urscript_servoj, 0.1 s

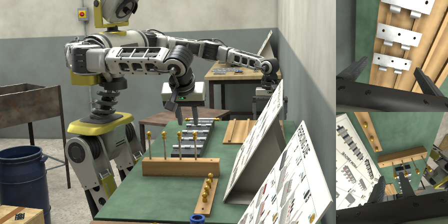R joints 93 51 -95 53 124 -97 -103, 511 -342 205, -16 50 -85, -96 -29 0, 33. L joints 76 48 -87 63 -95 78 -58, 535 374 51, 0 0 -100, -96 -28 0, 110. Torso joints 439. Base. Camera 1067 -1470 511, -47 86 -22, 88 47 -5
servoj([1.6317, 0.8818, -1.6539, 0.9247, 2.1645, -1.7007, -1.7914]) # right
rq_move(180) # right
servoj([1.3192, 0.8351, -1.5261, 1.0994, -1.6597, 1.3684, -1.0167]) # left
rq_move(0) # left
set_torso([0.439])
set_base([0.000, 0.000, 0.0000])

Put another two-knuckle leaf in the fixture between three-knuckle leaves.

servoj([1.2921, 0.8217, -1.5306, 1.0777, -1.6676, 1.3355, -1.0213]) # left
set_base([0.000, 0.000, 0.0002])
